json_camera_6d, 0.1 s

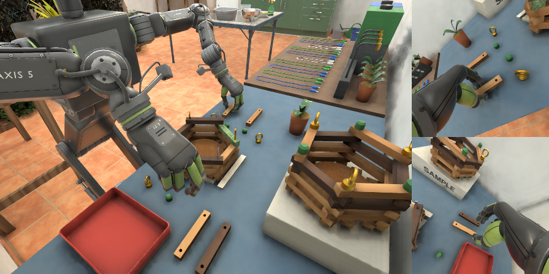R -49 84 414, 2 78 62, 83 33 -44, 34, tips 15 22 125, 24 71 125, 7 71 125, -10 40 66, -21 40 59. L 104 -122 901, 2 79 62, -83 -33 44, 14, tips 16 -32 124, 23 -61 125, 6 -61 125, -11 -43 56, -22 -42 51. Base. Camera 482, -3 -78 -62
{"right": {"position": [-0.049, 0.084, 0.414], "rotation": [0.552, -0.529, 0.645, 0.834, 0.328, -0.444], "gripper": 0.034, "thumb": [0.015, 0.022, 0.125], "index": [0.024, 0.071, 0.125], "middle": [0.007, 0.071, 0.125], "ring": [-0.010, 0.040, 0.066], "little": [-0.021, 0.040, 0.059]}, "left": {"position": [0.104, -0.122, 0.901], "rotation": [-0.552, 0.521, -0.651, -0.834, -0.330, 0.443], "gripper": 0.014, "thumb": [0.016, -0.032, 0.124], "index": [0.023, -0.061, 0.125], "middle": [0.006, -0.061, 0.125], "ring": [-0.011, -0.043, 0.056], "little": [-0.022, -0.042, 0.051]}, "base": [0.000, 0.000, 0.000]}

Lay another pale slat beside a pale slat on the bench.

{"right": {"position": [-0.049, 0.084, 0.414], "rotation": [0.552, -0.528, 0.645, 0.834, 0.328, -0.444], "gripper": 0.034, "thumb": [0.015, 0.021, 0.125], "index": [0.024, 0.071, 0.125], "middle": [0.007, 0.071, 0.125], "ring": [-0.010, 0.041, 0.066], "little": [-0.022, 0.040, 0.059]}, "left": {"position": [0.104, -0.118, 0.904], "rotation": [-0.551, 0.521, -0.652, -0.834, -0.329, 0.443], "gripper": 0.000, "thumb": [0.017, -0.043, 0.121], "index": [0.023, -0.056, 0.124], "middle": [0.006, -0.055, 0.122], "ring": [-0.011, -0.044, 0.055], "little": [-0.021, -0.041, 0.052]}, "base": [0.000, 0.000, 0.000]}
